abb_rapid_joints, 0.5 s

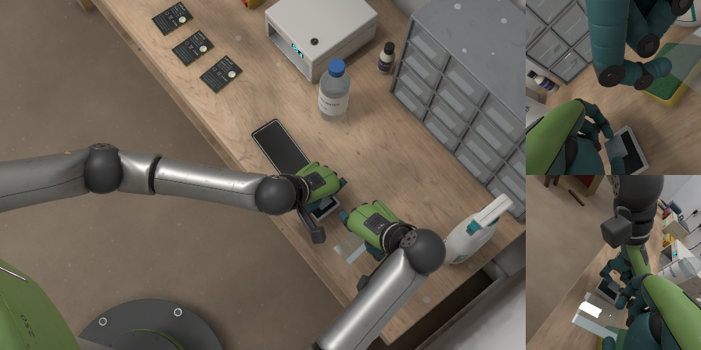R joints 51 19 -23 58 67 -96 -77, 627 -185 905, 1 0 -100, -3 100 0, 24, tips 16 20 107, 17 73 107, 6 44 64, -10 42 57, -22 41 52. L joints 47 -1 -58 65 9 -71 54, 638 -61 827, 0 0 -100, -100 1 0, 15, tips 18 -25 107, 18 -66 109, 6 -45 65, -10 -42 57, -22 -41 52. Camera 342 -357 2104, 17 31 -94, 79 -61 -6
T_ROB_R: MoveAbsJ [50.7,18.5,-23.0,58.3,67.0,-95.9,-77.0], vmax, fine, tool0;
T_ROB_R: g_MoveTo 23.6;
T_ROB_R: Set_thumb [16.5,19.9,106.8];
T_ROB_R: Set_index [17.0,72.7,107.5];
T_ROB_R: Set_middle [6.1,44.4,63.9];
T_ROB_R: Set_ring [-9.8,42.4,56.8];
T_ROB_R: Set_little [-21.5,41.1,51.5];
T_ROB_L: MoveAbsJ [47.4,-0.9,-57.7,65.0,8.7,-71.3,54.2], vmax, fine, tool0;
T_ROB_L: g_MoveTo 15.2;
T_ROB_L: Set_thumb [17.6,-25.2,107.2];
T_ROB_L: Set_index [17.6,-66.2,108.5];
T_ROB_L: Set_middle [6.3,-44.7,65.1];
T_ROB_L: Set_ring [-9.7,-41.6,57.3];
T_ROB_L: Set_little [-21.5,-40.8,52.1];

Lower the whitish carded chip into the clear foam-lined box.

T_ROB_R: g_MoveTo 8.8;
T_ROB_R: Set_thumb [15.9,23.2,105.8];
T_ROB_R: Set_index [17.5,68.6,106.2];
T_ROB_R: Set_middle [6.1,44.3,64.0];
T_ROB_R: Set_ring [-9.8,42.4,56.7];
T_ROB_R: Set_little [-21.2,41.1,51.5];
T_ROB_L: MoveAbsJ [46.6,-1.3,-58.1,62.8,7.9,-68.9,54.7], vmax, fine, tool0;
T_ROB_L: g_MoveTo 0.3;
T_ROB_L: Set_thumb [17.2,-28.5,105.5];
T_ROB_L: Set_index [18.5,-60.6,106.1];
T_ROB_L: Set_middle [6.3,-44.7,64.2];
T_ROB_L: Set_ring [-9.8,-41.7,57.1];
T_ROB_L: Set_little [-21.2,-40.8,52.0];
